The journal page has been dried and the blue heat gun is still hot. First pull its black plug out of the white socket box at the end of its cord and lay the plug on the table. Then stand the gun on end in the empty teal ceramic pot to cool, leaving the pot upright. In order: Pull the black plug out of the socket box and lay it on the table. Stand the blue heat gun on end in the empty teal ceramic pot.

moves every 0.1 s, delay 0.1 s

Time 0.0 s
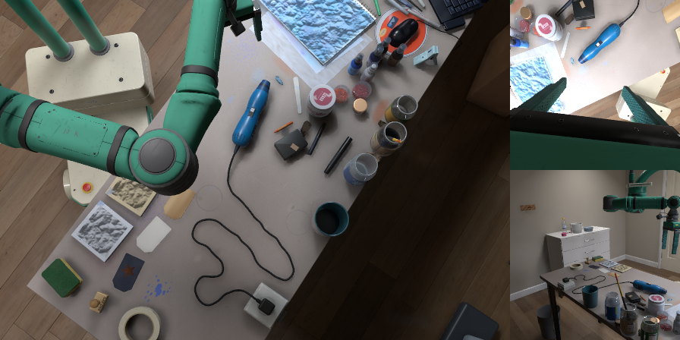C580 R484775381508600496405506469128e456702290

hold
R500500496
R501501490499499499494
R502503479499497499500
R502505468498496498495
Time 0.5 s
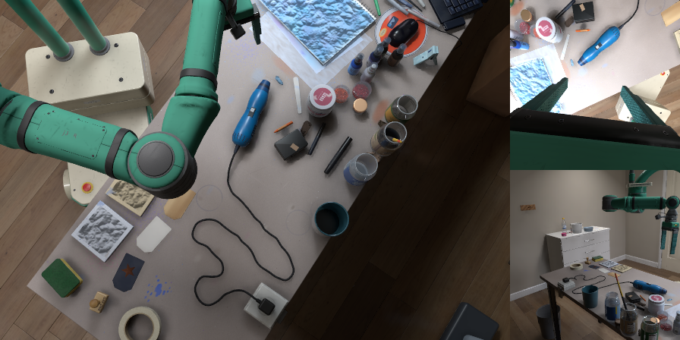C580 R484775378509599495406507468122e456702288

R503507456497495497500
R504508449497494497495
R504508444497494497500
R504508444496493497495
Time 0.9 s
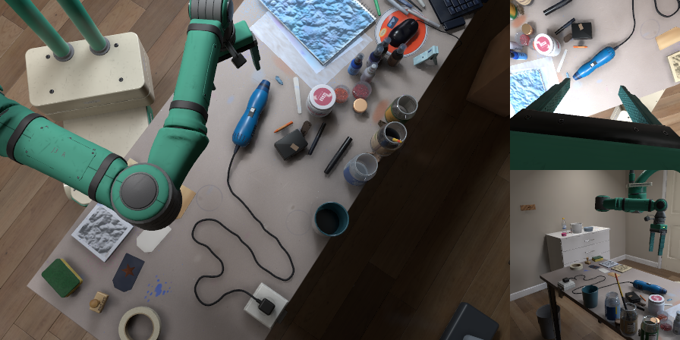C580 R485778359514599492409509460112e449702274

R504508445496493497500
R504508445496494497494
R505508445495494497500
R505508445495494497495
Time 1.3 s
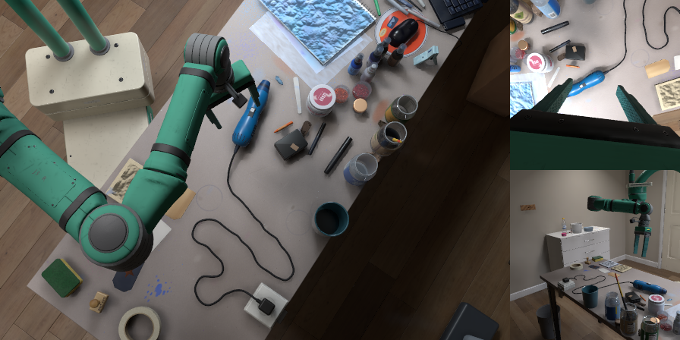C580 R487782335519597489414511451101e437702257

R504508444495494497500
R503508444496494497496
R504509445496494498500
R504509445495494498495
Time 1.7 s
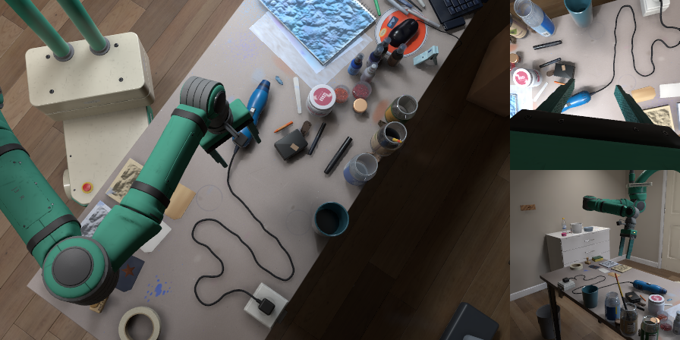C580 R489785312524596484419511442092e423701243

R504509445495494497500
R504509445496494497497
R504510446496494498500
R504510446495494498497
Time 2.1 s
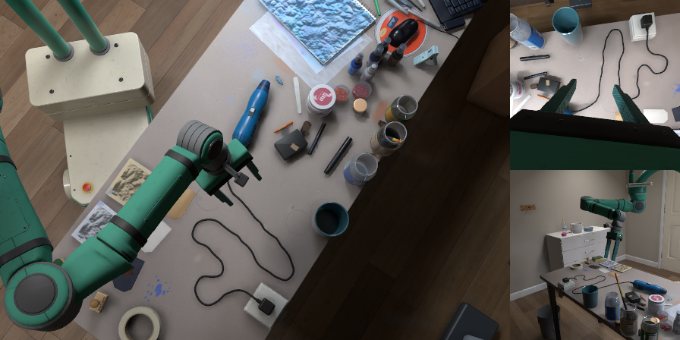C580 R490789288529594481425510434084e408702233

R504510445495495497500
R504511445495495497500
R505511446495495498500e473501489
R504511446495495498496e475501491
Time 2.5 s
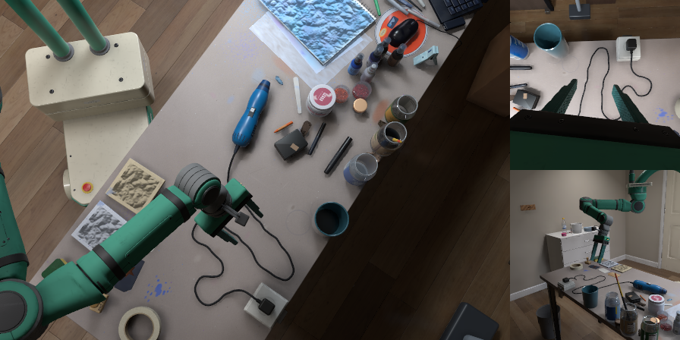C580 R492794265534591477431507428081e394704226

R504511446495495498500e475503491
R503513446496495498500e477505492
R504513446496495498500e479506494
R504513446495495498500e482508495
